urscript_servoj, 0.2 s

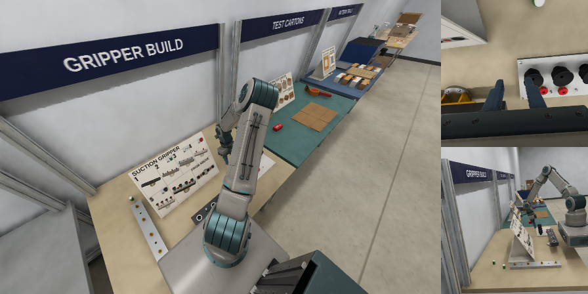R joints 64 46 28 111 -42 48 -7, 354 -318 112, -27 0 -96, -1 -100 0, 35. Torso joints 616. Base. Camera -17 96 827, 51 -46 -73, -67 -74 0
servoj([1.1144, 0.8040, 0.4868, 1.9330, -0.7315, 0.8414, -0.1220])
rq_move(174)
set_torso([0.616])
set_base([0.000, 0.000, 0.0000])

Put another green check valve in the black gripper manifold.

servoj([1.0426, 0.9146, 0.4818, 1.7208, -0.7114, 0.9720, -0.1509])
rq_move(165)
set_base([0.000, 0.000, -0.0003])
